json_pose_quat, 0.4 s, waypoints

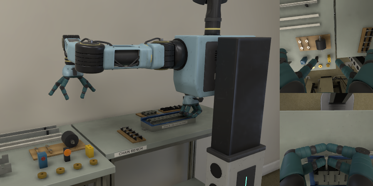R 299 -142 31, -15 0 -99, -1 100 0, 0, tips 19 -6 108, 19 7 108, -19 8 109, -19 -8 109. L 372 474 221, 0 0 -100, -11 -99 0, 112, tips 19 92 115, 19 -91 115, -19 -32 131, -19 31 132. Base. Camera -739 828 483, 83 -51 -22, -52 -85 1
{"right": {"position": [0.299, -0.142, 0.031], "rotation": [0.075, 0.004, -0.997, 0.000], "gripper": 0.000, "thumb": [0.019, -0.006, 0.108], "index": [0.019, 0.007, 0.108], "middle": [-0.019, 0.008, 0.109], "ring": [-0.019, -0.008, 0.109]}, "left": {"position": [0.372, 0.474, 0.221], "rotation": [0.000, -0.999, 0.053, 0.002], "gripper": 0.112, "thumb": [0.019, 0.092, 0.115], "index": [0.019, -0.091, 0.115], "middle": [-0.019, -0.032, 0.131], "ring": [-0.019, 0.031, 0.132]}, "base": [0.000, 0.000, 0.000]}

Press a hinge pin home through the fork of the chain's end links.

{"right": {"position": [0.303, -0.142, 0.031], "thumb": [0.019, -0.005, 0.108], "index": [0.019, 0.005, 0.107], "middle": [-0.019, 0.005, 0.107], "ring": [-0.019, -0.005, 0.107]}, "left": {"position": [0.372, 0.475, 0.221], "rotation": [-0.001, -0.999, 0.052, 0.001], "ring": [-0.019, 0.031, 0.131]}}
